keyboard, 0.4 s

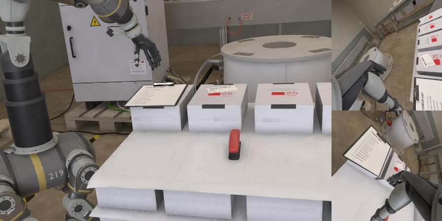R -104 314 1440, 8 92 -39, 55 28 78, 81, tips 13 -10 103, 18 89 104, 3 90 105, -11 90 102, -24 88 86. L -98 99 1791, 0 100 0, -84 0 -54, 81, tips 13 10 103, 18 -89 104, 3 -89 105, -11 -90 102, -24 -88 86. Camera 1222, -3 33 94, 100 9 0

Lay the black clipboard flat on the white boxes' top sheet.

R> a25 f43 w53 k11 q19 j5
